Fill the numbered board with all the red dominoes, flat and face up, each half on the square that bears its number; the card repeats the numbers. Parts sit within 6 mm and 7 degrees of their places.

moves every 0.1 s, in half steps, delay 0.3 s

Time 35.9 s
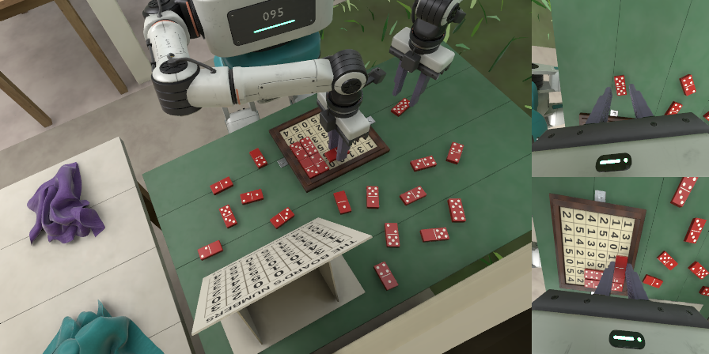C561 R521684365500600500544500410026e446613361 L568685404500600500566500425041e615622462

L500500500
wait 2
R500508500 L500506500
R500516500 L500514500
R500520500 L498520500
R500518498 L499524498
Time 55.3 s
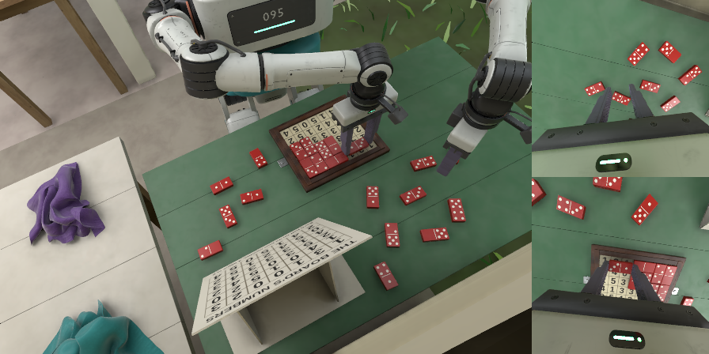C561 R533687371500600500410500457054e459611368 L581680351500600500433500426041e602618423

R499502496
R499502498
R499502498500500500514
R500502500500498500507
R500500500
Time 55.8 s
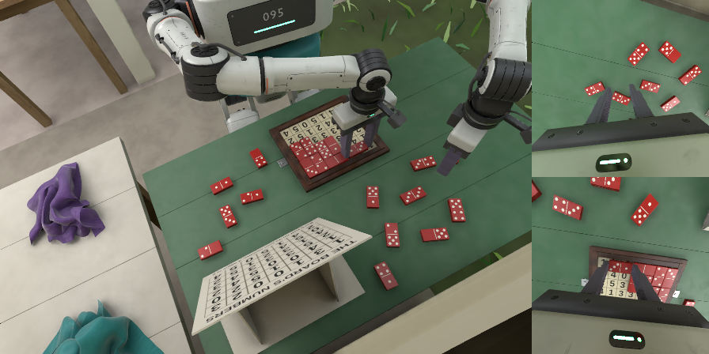C561 R533689370500600500410500457054e459612367 L581680351500600500433500426041e602618423

hold
R500498500
R500492500
R500484500
R494472500
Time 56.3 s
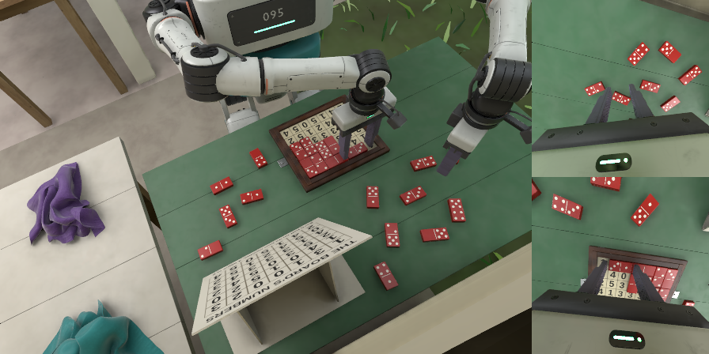C561 R533689370500600500410500456061e458613367 L581680351500600500433500426041e602618423

R480464499500500500480
R449464499e452466488
R418468500
R386480500
R368494502501498502500
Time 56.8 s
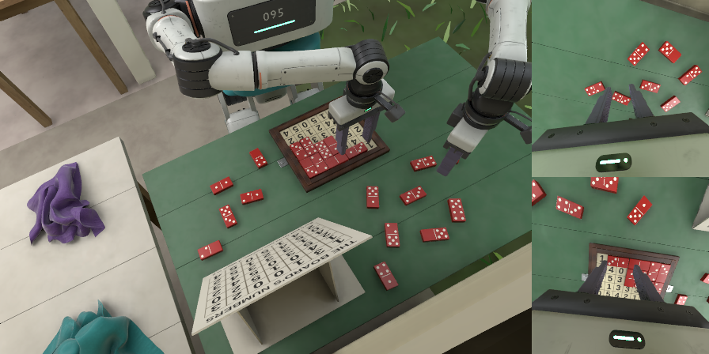C561 R530683370500600500410500456061e456609367 L581680351500600500433500426041e602618423

R359506502
R359516502501498502500
R364520501
R374522501
R403520500e411514517
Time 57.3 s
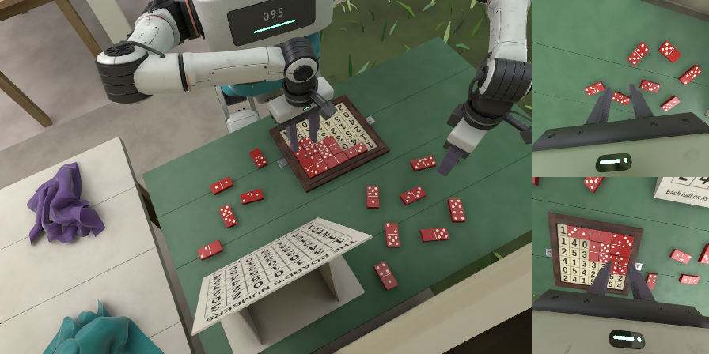C561 R497680370501600499411501455041e426603361 L581680351500600500433500426041e602618423

R438514501501498502500e442504516
R469508500e475504508
R488504499
hold
R500502500
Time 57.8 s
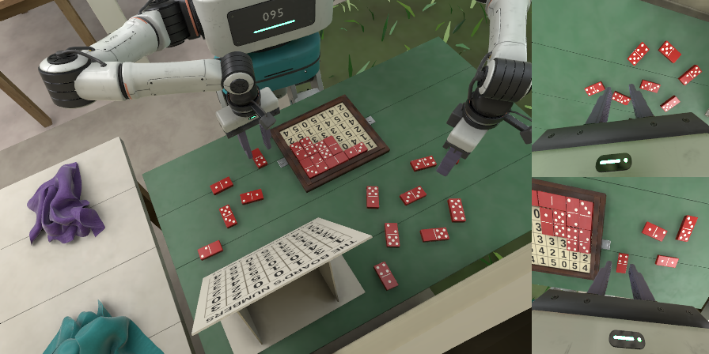C561 R471685371501600500411501454041e397606365 L581680351500600500433500426041e602618423

hold
hold
hold
R500506500
R500514500
R500520500
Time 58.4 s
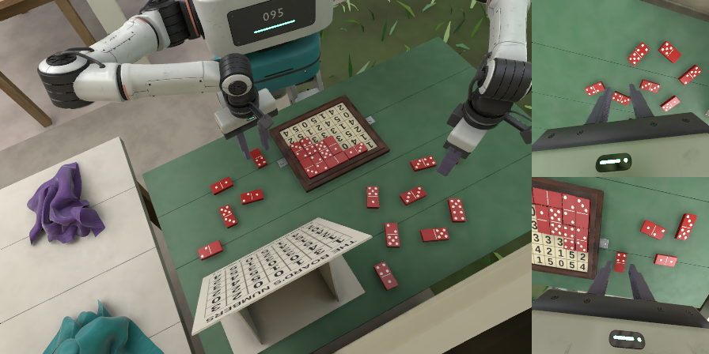C561 R471685371500600500411500454041e396607365 L581680351500600500433500426041e602618423

R502524500
R502524500
R500522500
R500516500
R500512498
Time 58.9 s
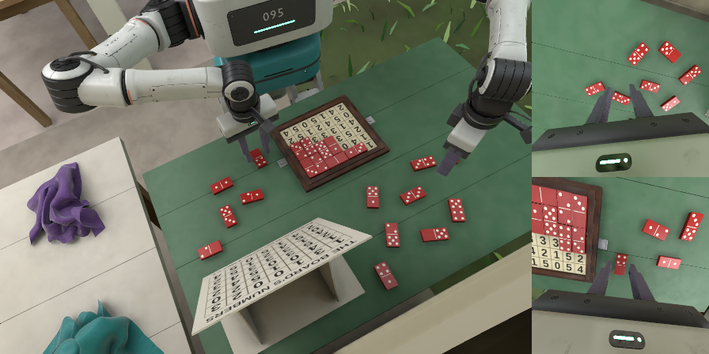C561 R471690371500600500411500454041e397609364 L581680351500600500433500426041e602618423

hold
R500504500500500500460
hold
hold
hold
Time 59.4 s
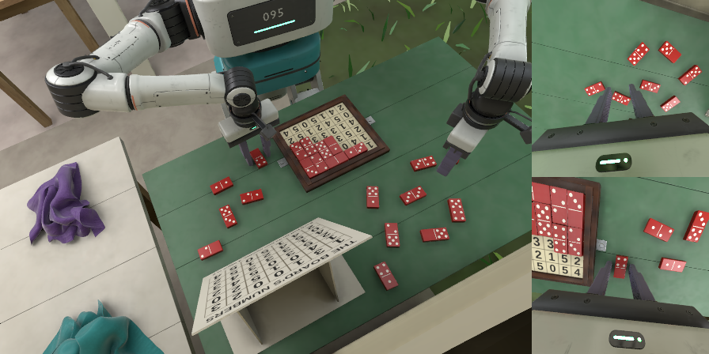C561 R471693370500600500411500454041e398611363 L581680351500600500433500426041e602618423

hold
hold
R500498500
R500488500
R500474500
R506458501500496500500
